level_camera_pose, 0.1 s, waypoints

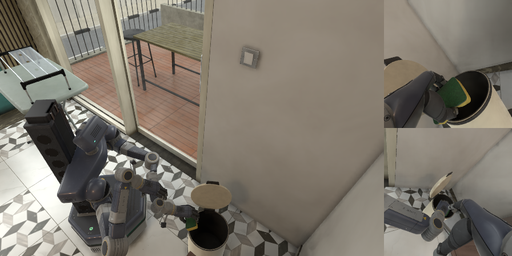R -179 1047 651, 0 100 0, 99 0 12, 96, tips 15 -12 123, 21 106 124, 4 106 125, -13 107 122, -28 104 102. L 27 1288 626, 46 89 -6, -89 46 -2, 45, tips 16 -14 125, 21 -75 126, 4 -74 125, -13 -70 122, -28 -71 109. Camera 1702, 1 66 75, 100 -2 0
R455762413500600500599500512096t500500500i500500500m500500500r500500500l500500500 L507822407546589494411546498045t500500500i500500500m500500500r500500500l500500500

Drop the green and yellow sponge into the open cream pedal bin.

L519824404546588484412547505030t499494500i500503500m500502499r500502500
